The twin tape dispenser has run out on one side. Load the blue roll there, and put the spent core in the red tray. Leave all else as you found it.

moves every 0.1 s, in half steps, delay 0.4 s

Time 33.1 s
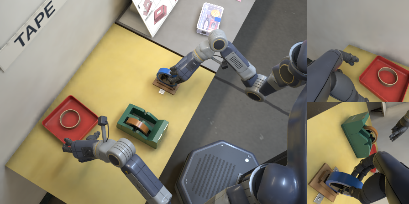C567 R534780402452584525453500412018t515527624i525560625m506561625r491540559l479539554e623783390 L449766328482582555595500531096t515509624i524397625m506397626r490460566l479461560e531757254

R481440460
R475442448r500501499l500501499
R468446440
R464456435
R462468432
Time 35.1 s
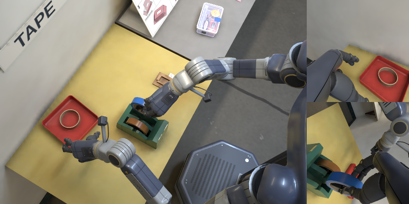C567 R508753354452584526452500412018t515527624i525560625m506561625r490542556l478542551e583763401 L449766328482582555595500531096t515509624i524397625m506397626r490460566l479461560e531757254

R504498503
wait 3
R502502499t504529490i496484494m499488495r500501500
R501506497500502500500
R501516497
R501522497498504501500
R501524497
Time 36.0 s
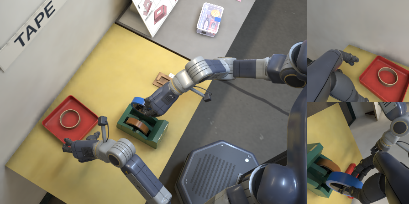C567 R508753355452584526452500412018t515527624i525560625m506561625r490542556l478542551e583763401 L449766328482582555595500531096t515509624i524397625m506397626r490460566l479461560e531757254

R501524497
R504524498
R504520500
R504516500
R504514500
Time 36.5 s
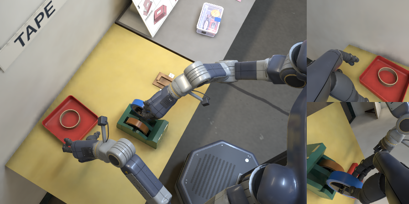C567 R508759354453584527450500413018t516528624i523561626m505561625r490543556l478542551e586766400 L449766328482582555595500531096t515509624i524397625m506397626r490460566l479461560e531757254

R504510498
hold
hold
hold
R503500501
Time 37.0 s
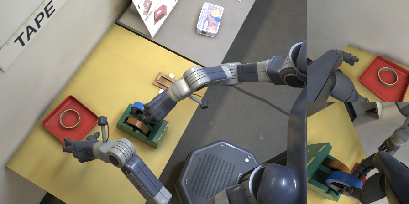C567 R508764354453584527450500413018t516528624i523561626m505561625r490543556l478542551e590769399 L449766328482582555595500531096t515509624i524397625m506397626r490460566l479461560e531757254

R503504501t502528490
R503512501
R503518501502498499500
R503524501
R504528503500498500500
R504530503
R503530501
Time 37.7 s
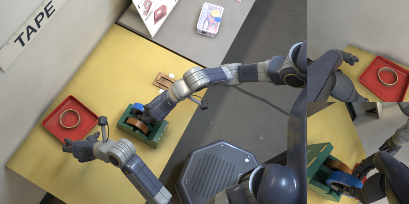C567 R508766353453584527450500413018t515528624i523561626m505561625r490543556l478542551e591770398 L449766328482582555595500531096t515509624i524397625m506397626r490460566l479461560e531757254

R503526501
R502522504
R501518502
R501514502
R503510501
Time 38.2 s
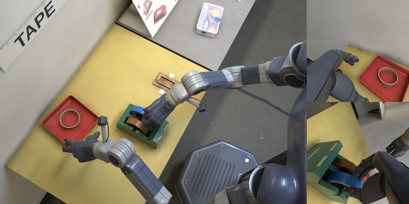C567 R508774354453584526452500413018t515528624i523561626m505561625r490543556l478542551e596774397 L449766328482582555595500531096t515509624i524397625m506397626r490460566l479461560e531757254

R503506501
hold
hold
hold
R502502504t501521493i499488496m500491496
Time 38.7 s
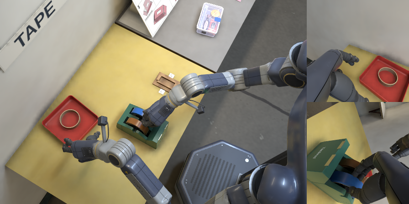C567 R508779354453584526452500413018t515528624i523561626m505561625r490543556l478542551e599775396 L449766328482582555595500531096t515509624i524397625m506397626r490460566l479461560e531757254

Rt500507498i500496499m500497499
R500504504t500499500i500501500m500501500
Rt500498500i499502500m500502500
R502502504t500497500i499503500m500503500
Rt500496500i500504500m500504500
Rt500498500i500505500m500505500r500498503l500498504
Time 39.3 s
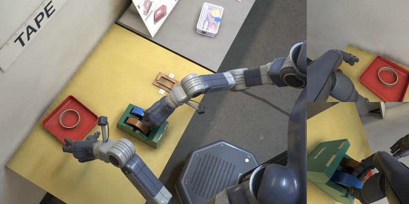C567 R508779354453584526452500412019t515527624i523561626m506561625r490543556l478542551e600776396 L449766328482582555595500531096t515509624i524397625m506397626r490460566l479461560e531757254

Rt500501500i501504500m501505500r500498506l500499503
Rm501504500r500500505l501498505
R504500503t500502500m501503500r500500503
R506500503r500500502l500500502
R506498503r500500502l500500502
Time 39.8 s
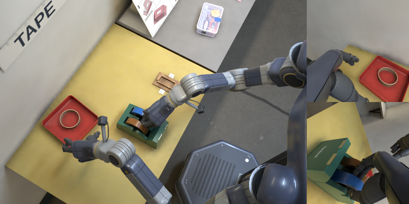C567 R508780355453584527452500413028t515523624i523566626m506566625r490542557l478541551e600776396 L449766328482582555595500531096t515509624i524397625m506397626r490460566l479461560e531757254

R505494502t500501500m500499500r500500502l501499502
R508488498m500498500r500500502l501499503
R513482495t501500500m500499500
R521472493t500499500r500499501
R528462492t500496500i500504499m500504500
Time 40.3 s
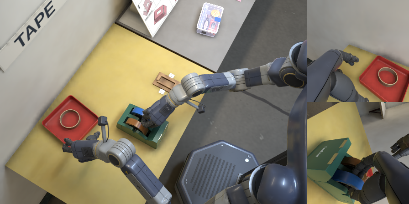C567 R508780355453584526452500412030t515525624i524569626m507570625r490541563l478540557e600776396 L449766328482582555595500531096t515509624i524397625m506397626r490460566l479461560e531757254

R536452504t500492500i500508499m500508500r500499501
R543446518t500497500i500504500m500503500
R553444536t500491500i500509500m500508500
R558446546t500496500i500503500m500503500
R560452550t500489500i500510500m500511500
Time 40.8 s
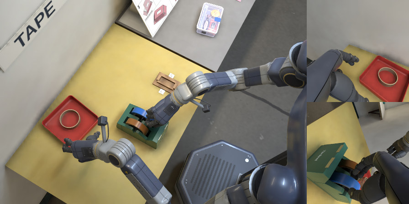C567 R513774354453584527452500413031t515524624i524569626m507570625r490541565l479539560e599775396 L449766328482582555595500531096t515509624i524397625m506397626r490460566l479461560e531757254

R556462547t500497500i500502500m500503500
R540476533t500491500i500509500m500509500
R521488518t500485500i500515500m500515500
R508496507t500478498i500518500m500522500
Ri500512500
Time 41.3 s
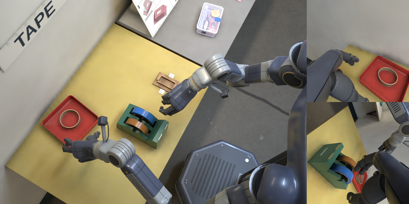C567 R527759363452584526452500412052t515514624i524580625m507580625r490540566l479539560e600774400 L449766328482582555595500531096t515509624i524397625m506397626r490460566l479461560e531757254

Ri500507499
Ri500504499
hold
hold
hold
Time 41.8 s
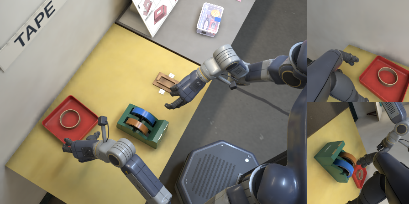C567 R532756368453584526452500412096t515491623i524602625m507604625r490540566l479539560e602774402 L449766328482582555595500531096t515509624i524397625m506397626r490460566l479461560e531757254

hold
hold
hold
hold
hold
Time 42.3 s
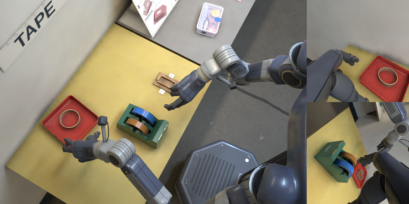C567 R532756368453584527452500413096t515488623i524606624m507606625r490540566l479539560e602774402 L449766328482582555595500531096t515509624i524397625m506397626r490460566l479461560e531757254

hold
hold
hold
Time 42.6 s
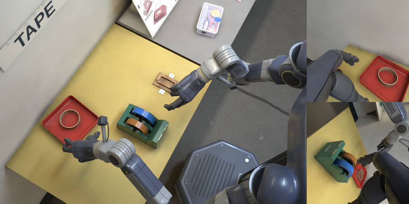C567 R532756368453584527452500413096t515488623i524606624m507606625r490540566l479539560e602774402 L449766328482582555595500531096t515509624i524397625m506397626r490460566l479461560e531757254

hold
hold
hold
hold
hold
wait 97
done
